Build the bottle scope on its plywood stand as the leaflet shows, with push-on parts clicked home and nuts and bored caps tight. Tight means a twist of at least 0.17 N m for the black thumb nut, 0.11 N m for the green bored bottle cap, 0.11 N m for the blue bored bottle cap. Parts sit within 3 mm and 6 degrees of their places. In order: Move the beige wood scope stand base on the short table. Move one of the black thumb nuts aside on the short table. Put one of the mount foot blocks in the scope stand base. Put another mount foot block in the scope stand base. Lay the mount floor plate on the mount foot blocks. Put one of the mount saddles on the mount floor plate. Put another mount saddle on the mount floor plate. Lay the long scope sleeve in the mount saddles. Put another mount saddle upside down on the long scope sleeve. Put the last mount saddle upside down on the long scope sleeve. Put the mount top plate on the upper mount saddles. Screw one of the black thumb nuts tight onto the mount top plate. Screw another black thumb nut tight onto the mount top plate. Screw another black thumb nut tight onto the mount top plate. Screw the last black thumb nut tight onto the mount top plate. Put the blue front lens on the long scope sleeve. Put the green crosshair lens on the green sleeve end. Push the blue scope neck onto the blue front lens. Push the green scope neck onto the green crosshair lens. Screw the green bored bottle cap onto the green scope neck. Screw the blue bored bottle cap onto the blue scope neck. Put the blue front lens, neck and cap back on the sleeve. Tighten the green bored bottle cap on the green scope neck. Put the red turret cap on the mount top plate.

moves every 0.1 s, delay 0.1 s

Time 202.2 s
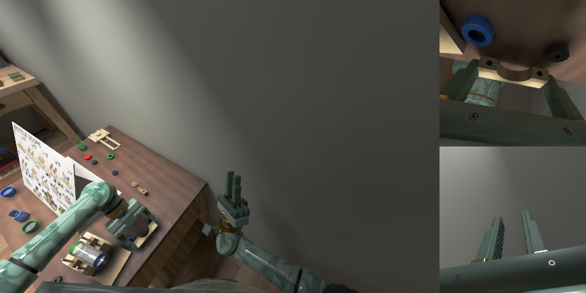C547 R508601320503420560542447427026e561617250 L433667297548582469555499584085e390602246 E503548

L500508500500500501516
L500504500
hold
hold
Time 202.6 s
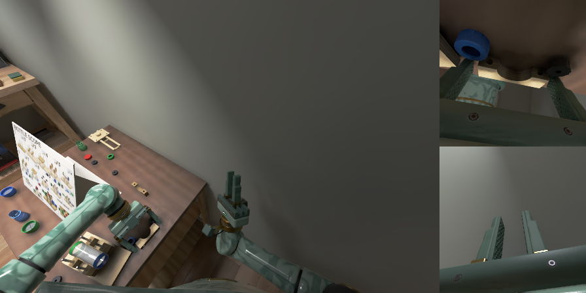C547 R508601320503420560542447427026e561617250 L433671297548582469555500584101e392604247 E503548

hold
L500499500503500503500
L500498500506500508500e500501490
L499497499510500516500
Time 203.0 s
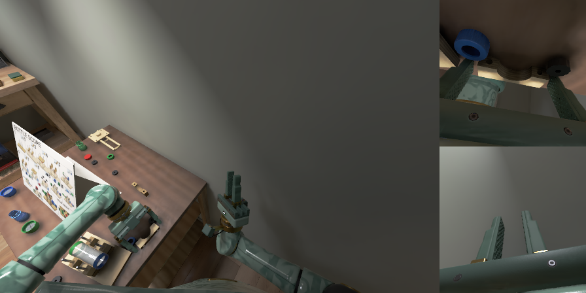C547 R508601320503420560542447427026e561617250 L433671297543586472555499584101e392604245 E503548

L499497500514500522500
L499498501516500525500
L499499501517500526500e509506484
L499499501518500527500
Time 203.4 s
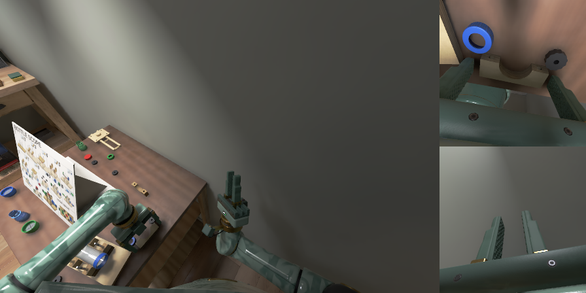C547 R508601320503420560542447427026e561617250 L432670297509599494555500583101e393604238 E503548

L498499501518500528500
L498499501518500528500
L498499502518500527500
L498500501518500527500
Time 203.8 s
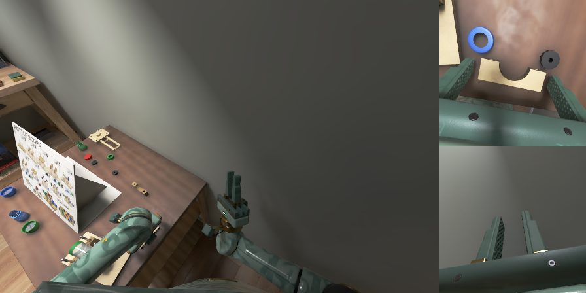C547 R508601320503420560542447427026e561617250 L431670298474595518555500583101e399608234 E503548

L499501500517500527500
L499502500516500526500
L499503500515500523500
L500502500511501518500
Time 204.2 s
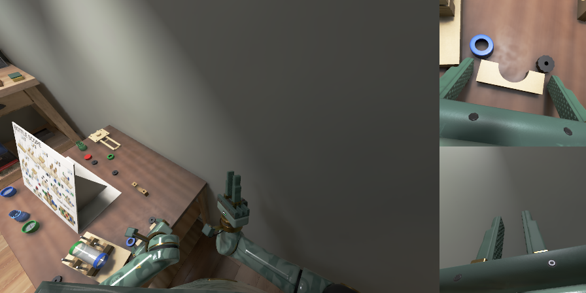C547 R507601320503420560542447427026e561617250 L431670298441571539555500584101e409613231 E503548

L500501500507501512500
L500501500504500506500
L500501500501500501460
L500500500500500500460
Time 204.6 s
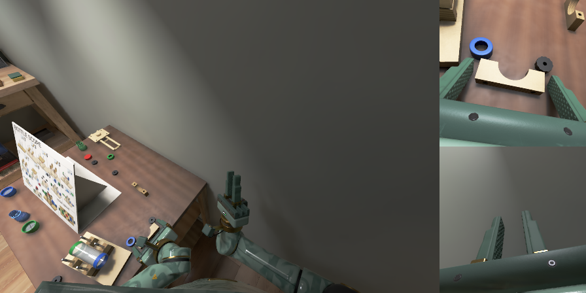C547 R507601320503420560542447427026e561617250 L431671299432557546556500583090e415615232 E503548

L499500500500500500460
L500500499500500500490
L500499499500500500490
L500494500500500500490
L499489500
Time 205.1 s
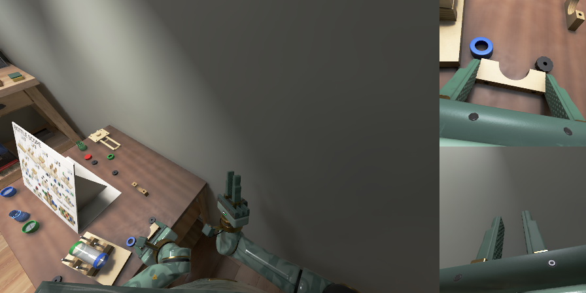C547 R508601320503420560542447427026e561617250 L431671298432557546556500583085e415615232 E503548

L499482500
L500476500
L500479499
L500486499
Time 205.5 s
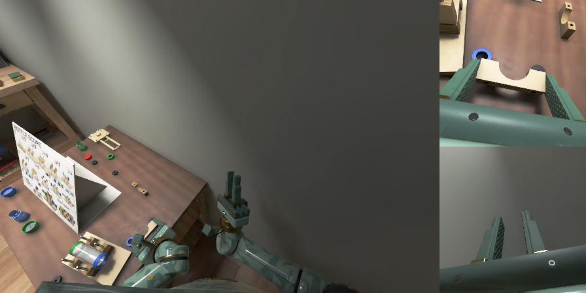C547 R508601320503420560542447427026e561617250 L431662299432558546556500583085e413614229 E503548

L500493500
hold
hold
hold
hold
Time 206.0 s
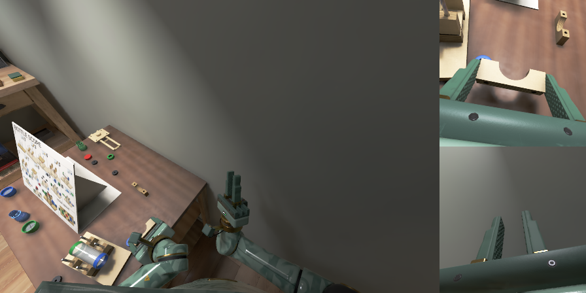C547 R508601320503420560542447427026e561617250 L431660298432557546556500583085e413614228 E503548

hold
L501500501
hold
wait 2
L495494501498500497500
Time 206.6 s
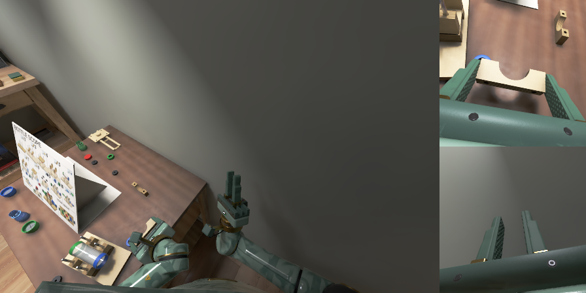C547 R508601320503420560542447427026e561617250 L431660299432557546556500583085e414614229 E503548

L489488502497499492500
L479480504494498485500
L471472505492498480500
L467465507490498476500e466482495
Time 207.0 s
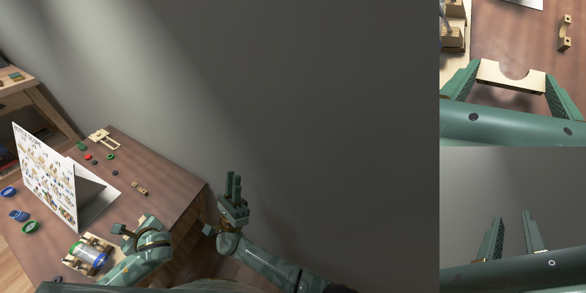C547 R508601320503420560542447427026e561617250 L422652300445574539553496584085e404609226 E503548

L466462508490498474500
L465466507489498474500
L464473505488498473500
L464485503486497472500
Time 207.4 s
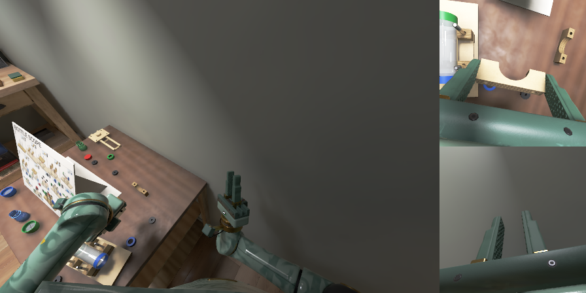C547 R507601320503420560542447427026e561617250 L407637303479595523548490587085e391602226 E503548

L467495499485496471500
L478498488485496472500e476479503
L490498475484497472500e481480496
L501498463483497472500e484479488
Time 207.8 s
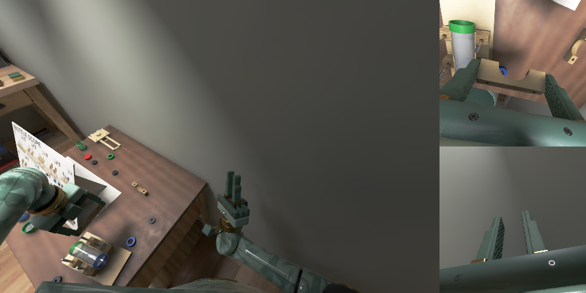C547 R508601320503420560542446427026e561617249 L397636300515599503540491591085e383595228 E503548

L507499456482497474500e487479483
L509500458484497478500e491483483
L508503466487498482500e495489487
L506509479492499490500
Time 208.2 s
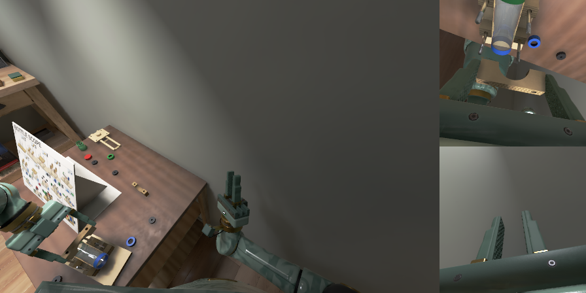C547 R508601320503420560542447427026e561617250 L399635283549586483533499594085e378587221 E503548

L503513491497500497500
L501509497
L500503499
L500501500500500500500
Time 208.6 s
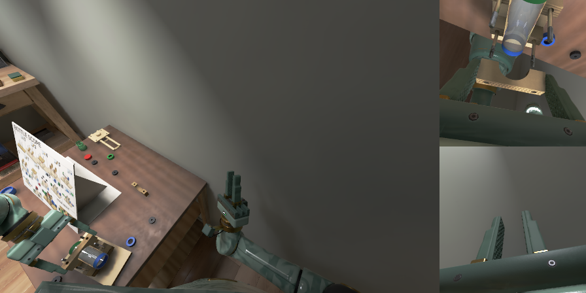C547 R508601320503420560542447427026e561617250 L400639279554582480533502594085e379587219 E503548

hold
hold
L503502497
L504504495
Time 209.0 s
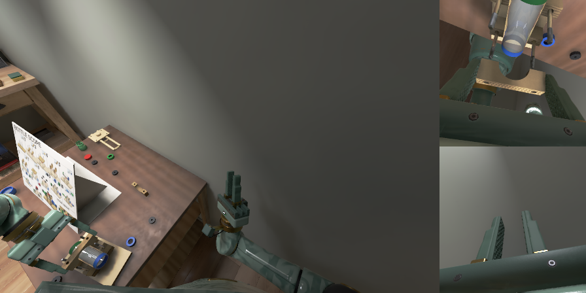C547 R508601320503420560542447427026e561617250 L401640279554582480533502594085e379588219 E503548

L503506496501499501500
L501507499
L500507500500500500500
L500506500
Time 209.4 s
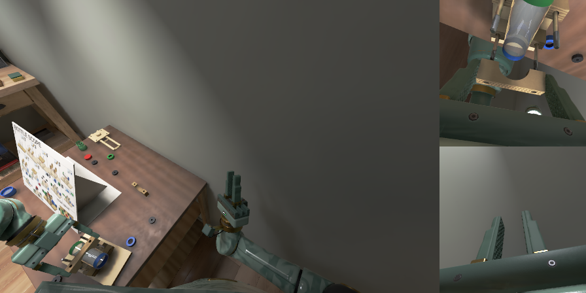C547 R508601320503420560542447427026e561617250 L401643278554582480532501595085e381590218 E503548

hold
hold
hold
L500508500
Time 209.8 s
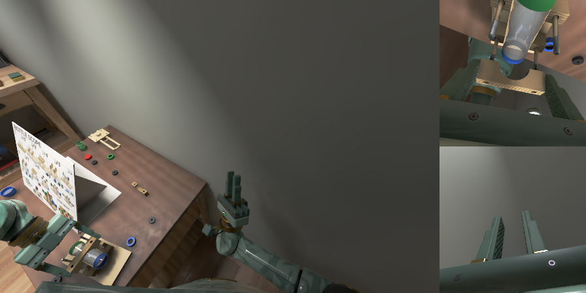C547 R508601320503420560542447427026e561617250 L401643278554582480532501595085e381590218 E503548

L500516500
L501519500e513514503
L501520500e514515503
L500517499e511511503
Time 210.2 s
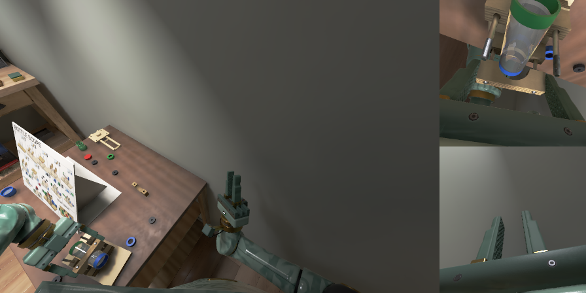C547 R508601320503420560542447427026e561617250 L402652278554582480533501595085e386595219 E503548

L500511499500500501514
L500504500500500501512
L500501500
hold
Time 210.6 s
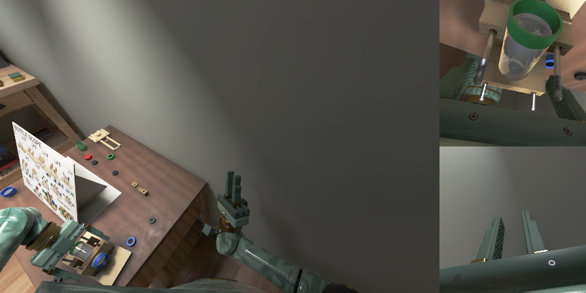C547 R508601320503420560542447427026e561617250 L401655278554582480533502595097e388597220 E503548

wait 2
L496493501
L491485503
L488475506500499500500
L490469510499497502504
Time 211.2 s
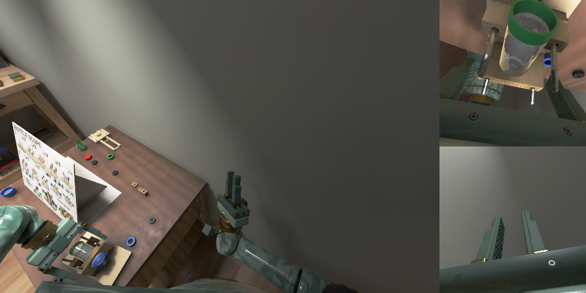C547 R508601320503420560542447427026e561617250 L399650279554582480532502595097e383593220 E503548

L505469518497491506500e483484508
L521474527495484510500e487490514
L534486534493478513500e491497523
L539496538493474515500e495502533
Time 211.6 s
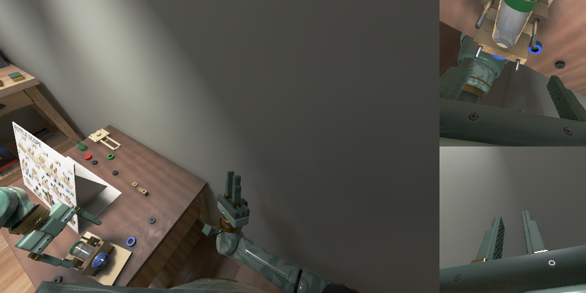C547 R508601320503420560542447427026e561617250 L403638289546587484514510598101e377588227 E503548

L536500542493473516500e498504542
L529500544494473516506e501504550
L516500548497472515500e506505549
L505500552499471515500e511507547
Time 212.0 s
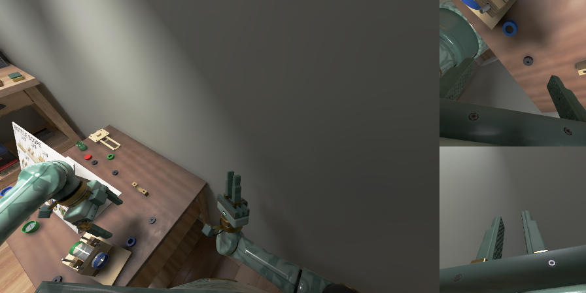C547 R508601320503420560542447427026e561617250 L417639307529595490471519594107e377589247 E503548

L493500555500471514497e515506545
L485501557501471514500e518505544
L483509553501472513500e522507539
L485519545501476511500e526510532
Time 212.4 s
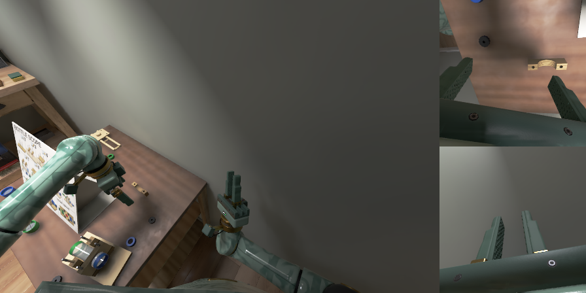C547 R508601320503420560542447427026e561617250 L414639328512599497435511575104e382591262 E503548

L491533531502484508500
L497543517502492505500
L500536507501497502500
L500524503501499501500
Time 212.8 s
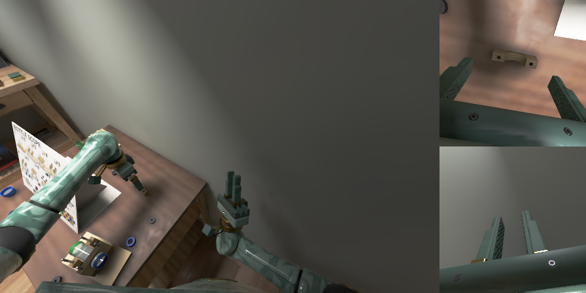C547 R508601320503420560542446427026e561617250 L410652342501600499417501556104e393596272 E503548

L500512501
hold
hold
hold
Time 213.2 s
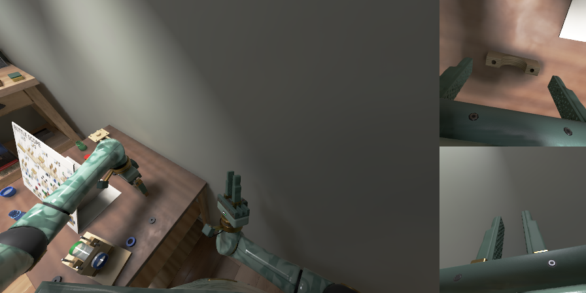C547 R508601320503420560542447427026e561617250 L410659343500600500417500555104e396598272 E503548

L500506501
L500512502
L501517502
L500519502
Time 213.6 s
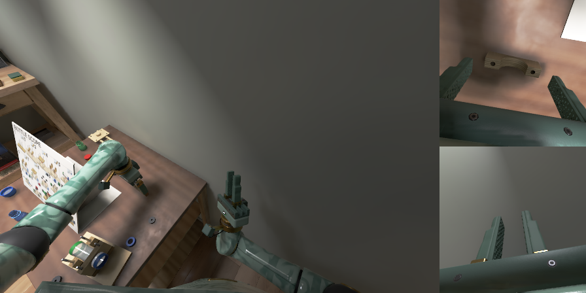C547 R508601320503420560542447427026e561617250 L410661343500600500417500556104e397598273 E503548

L500518501
L500514500
L500511500
L500509500
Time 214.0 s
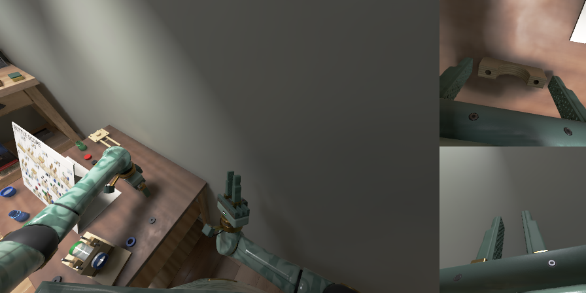C547 R508601320503420560542447427026e561617250 L410670344500600500417500556104e400600274 E503548

L501505500
hold
hold
L500499500500500500460
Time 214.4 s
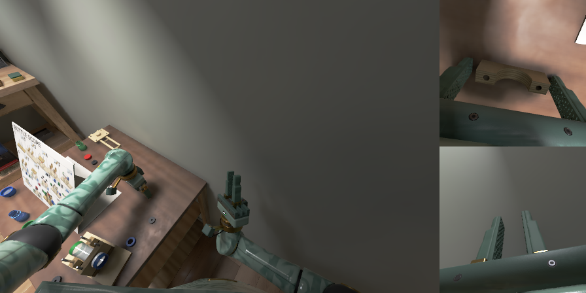C547 R508601320503420560542447427026e561617250 L411672344500600500417500556104e401600274 E503548

L499499500500500500460
L500499500500500500460
L500500499500500500490
L500499499500500500490
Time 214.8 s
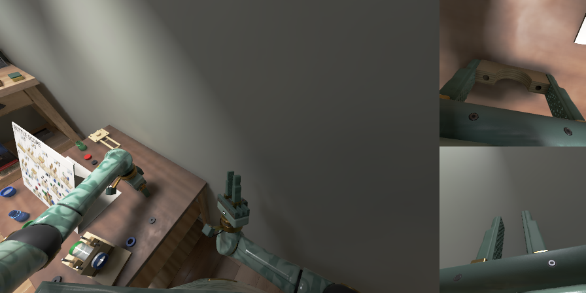C547 R508601320503420560542447427026e561617250 L411672344500600500417500556085e401600274 E503548

L500494500500500500490
L500488500
L500481500
L500477499500500500500
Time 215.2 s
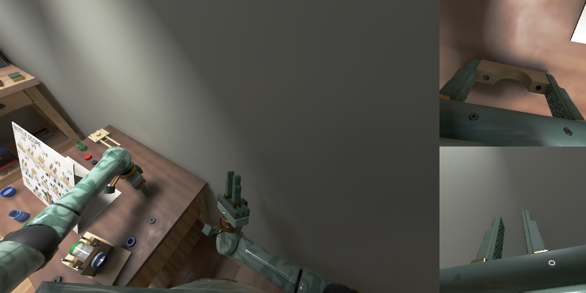C547 R508601320503420560542447427026e561617250 L410668344500600500417500556085e400600274 E503548

L500480499
L500486500
L500493500
hold
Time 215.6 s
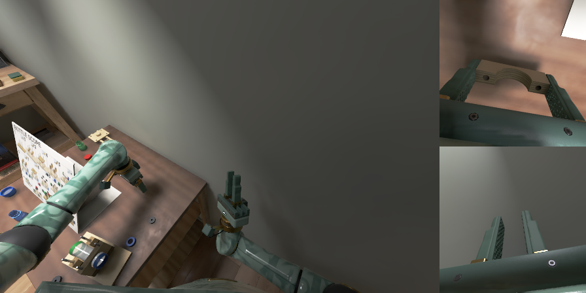C547 R508601320503420560542447427026e561617250 L410661344500600500417500556085e397598273 E503548

hold
L507499500500504500500
L515498499500510500500
L527498498500518500500
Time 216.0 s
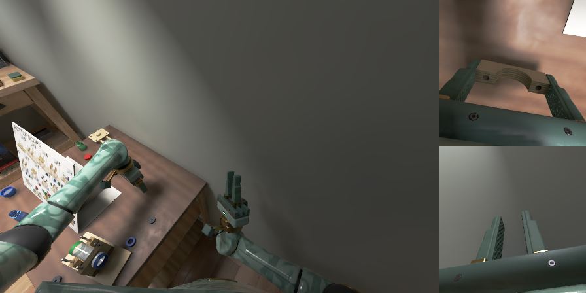C547 R508601320503420560542447427026e561617250 L413660343500600500421500561085e398598273 E503548

L537499498500525500500
L536499498500530500500
L527499498500533500500
L504501499500533500500
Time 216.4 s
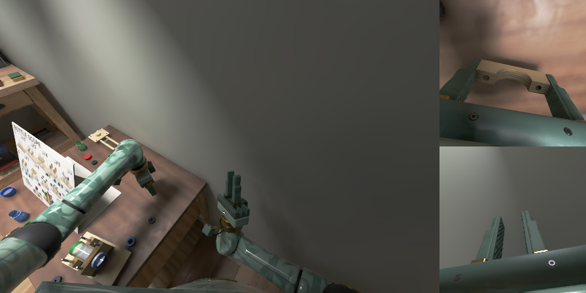C547 R507601320503420560542447427026e561617250 L427660343500600500455500589085e401600275 E503548

L482502501500533500500
L466505502500532499500
L461508502501528499500
L470507501501521500500
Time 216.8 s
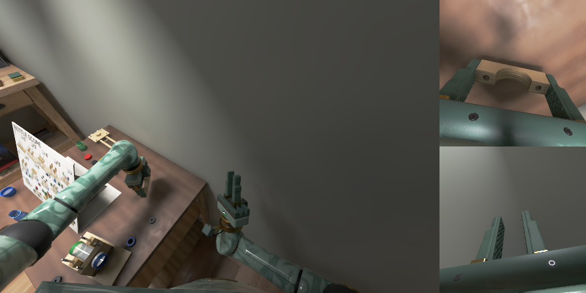C547 R508601320503420560542447427026e561617250 L418662343501600500496501600085e397597275 E503548

L481506500501513501500
L491508500500506501500
L497511500
L500513500
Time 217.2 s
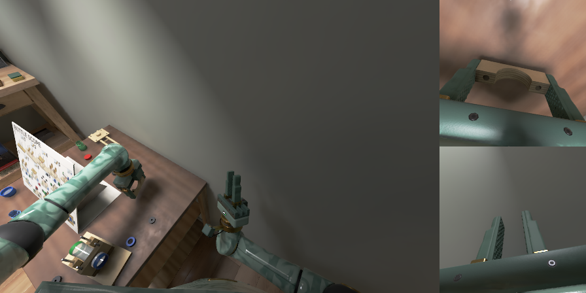C547 R508601320503420560542447427026e561617250 L411666344501600500513500599085e394596275 E503548

L501514500
L500511500
L500507500501500500515
hold
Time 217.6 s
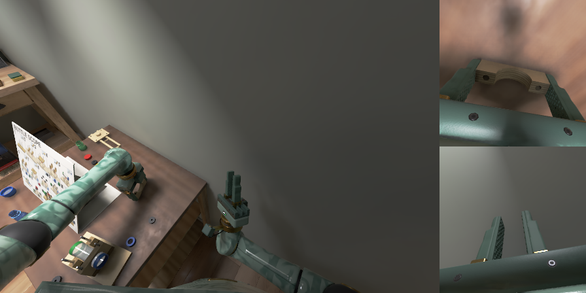C547 R508601320503420560542447427026e561617250 L411671344501600500513500599100e397597275 E503548

L500501499
hold
hold
hold
L500491500e500500498
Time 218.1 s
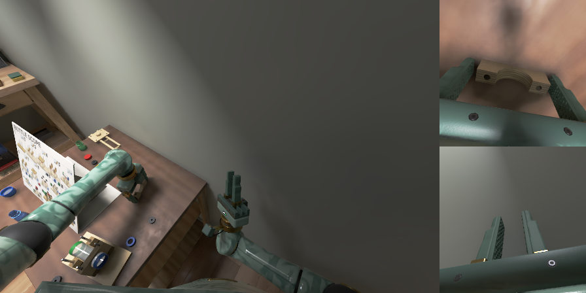C547 R508601320503420560542447427026e561617250 L411672344501600501513499599100e397597275 E503548

L501484500500500502500
L504485499501500509500
L507489498502500518503
L509494498503500526500
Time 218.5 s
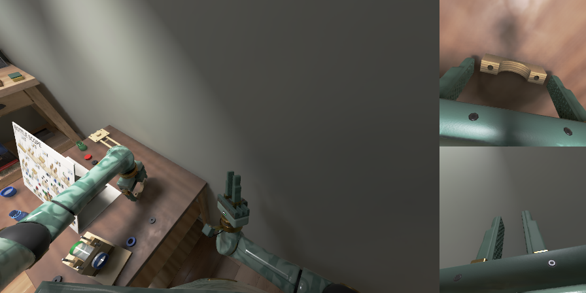C547 R508601320503420560542447427026e561617250 L412666343487599502513499599103e398598275 E503548

L510496499503500531500
L510496500504500533500
L510495499504500534500
L511495498504499532500
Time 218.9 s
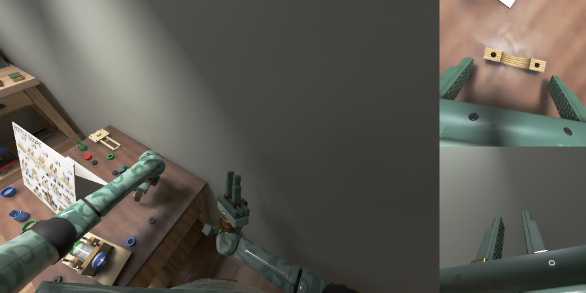C547 R508601320503420560542447427026e561617250 L416665343443582507513500599103e411602279 E503548

L512494498504500529500
L509495499503500521500
L506496499501500513500
L503498499500500507500
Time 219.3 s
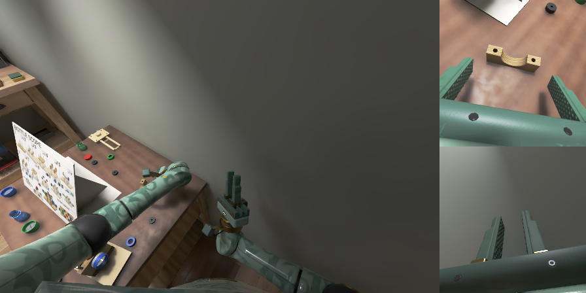C547 R507601320503420560542447427026e561617250 L419663343421560510513500599103e422605281 E503548

hold
hold
hold
L496504501500501500500
L491508502
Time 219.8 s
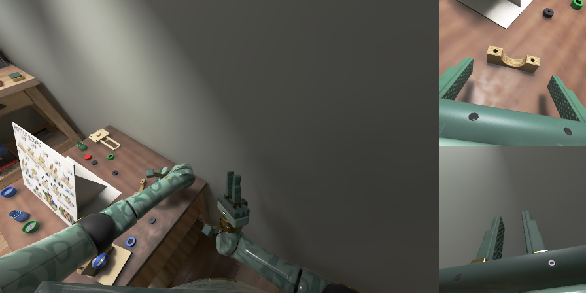C547 R508601320503420560542447427026e561617250 L420663343419557511513500599103e425605282 E503548

L487510502500502500500
L485511503
L486510502
L489508502500501499500
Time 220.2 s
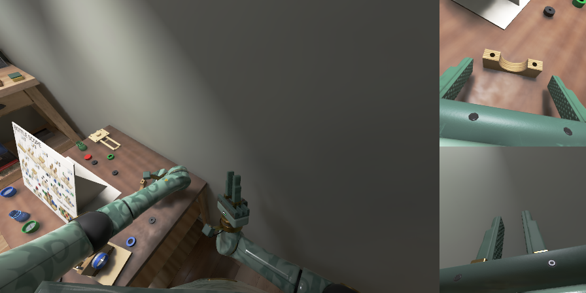C547 R508601320503420560542447427026e561617250 L415667344419557512515500599103e423604283 E503548

L491507501
L492505500
L495503500
hold
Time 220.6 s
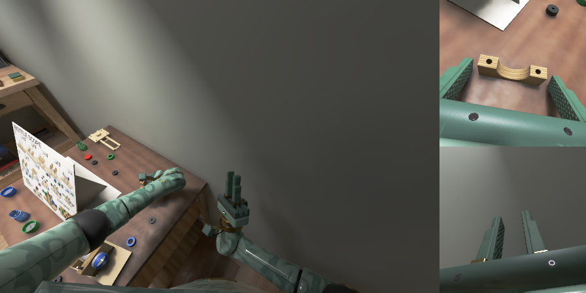C547 R508601320503420560542447427026e561617250 L410670344419557513516500599103e422603284 E503548

hold
L501499500500500500460
L500499500500500500460
L500499500500500500460
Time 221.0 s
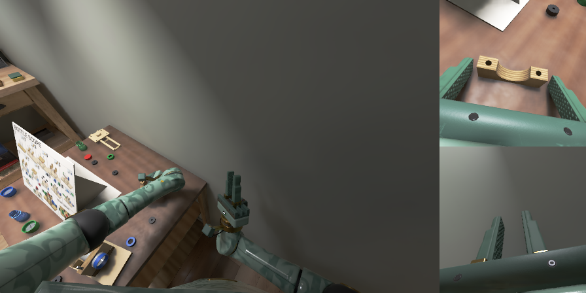C547 R508601320503420560542447427026e561617250 L410670344419557513516500599092e422603284 E503548

L500500500500500500490
L501499500500500500490
L501494499500500500490
L500489499
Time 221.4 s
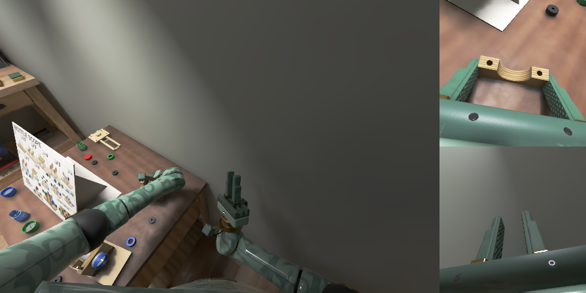C547 R507601320503420560542447427026e561617250 L410669344419558513516500599085e421603283 E503548

L499482500
L499477499
L500479499
L499485500
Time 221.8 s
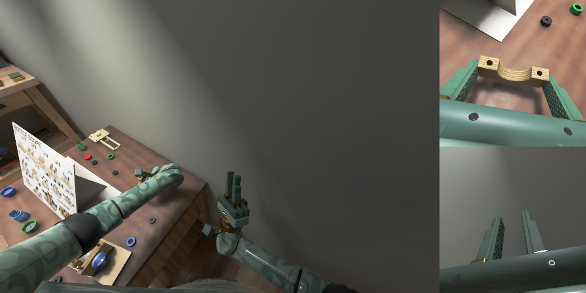C547 R508601320503420560542447427026e561617250 L410661344419558513516500599085e417604281 E503548

L499492500
hold
hold
hold
L502498499498500497500
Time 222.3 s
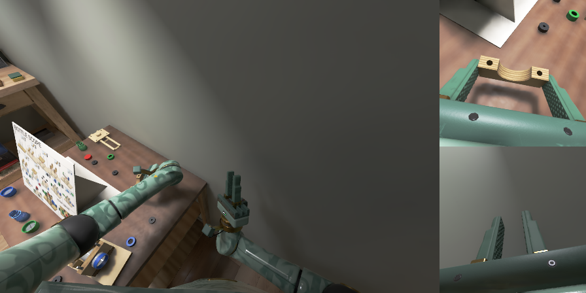C547 R508601320503420560542447427026e561617250 L410659344419557513516500599085e416604281 E503548

L503496498495501492500
L503493496490502485500e483495498
L504490494485503478500
L506487493482503474500
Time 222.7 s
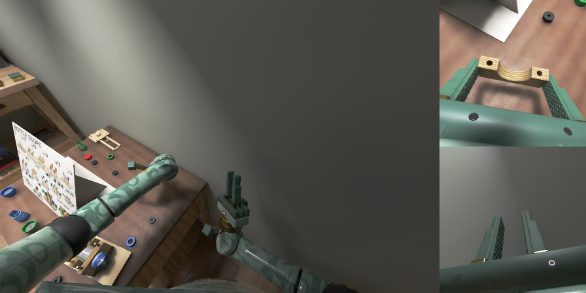C547 R508601320503420560542447427026e561617250 L412656343434575505520511597085e410602279 E503548

L507488492481504472500
L508493491482505471500
L509499491484506470500
L509502491487506468500
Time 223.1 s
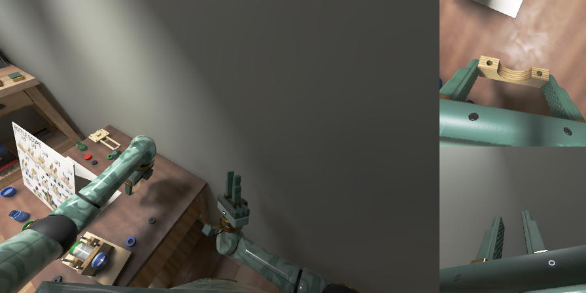C547 R508601320503420560542447427026e561617250 L415653339470594486535524590085e406600279 E503548

L509504492488507467500
L509510492490507467500
L509515494493506467500
L508517495494506469500
